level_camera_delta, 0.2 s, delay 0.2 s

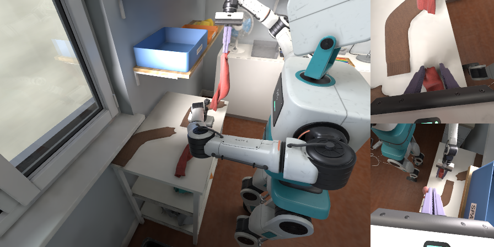R 195 341 940, -8 91 -40, -98 0 19, 2. L 90 747 787, 16 90 41, 93 0 -36, 47. Base. Camera 1545, -2 66 75, 100 2 0

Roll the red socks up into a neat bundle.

R500500500500500500504 L500495500500500500515 B500500500
